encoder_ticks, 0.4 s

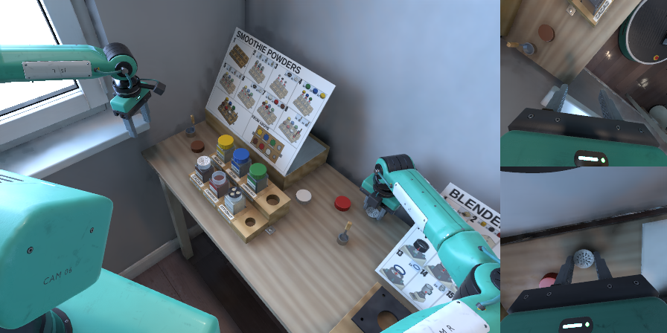R joints 80 46 -96 73 -98 72 -122, 707 -388 818, 9 -5 -99, -49 -87 0, 39. L joints 117 49 -124 96 -74 76 130, 615 329 991, 0 0 -100, -100 -1 0, 62. Torso joints 613. Base. Camera 64 -219 1624, 62 22 -75, 36 -93 2
2960,2574,958,2877,935,2870,662,39,3375,2611,642,3138,1206,2910,3529,62,613,0,0,2048

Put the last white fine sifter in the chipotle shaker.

2986,2587,965,2905,940,2901,671,36,3375,2611,642,3139,1206,2910,3530,62,613,0,0,2048
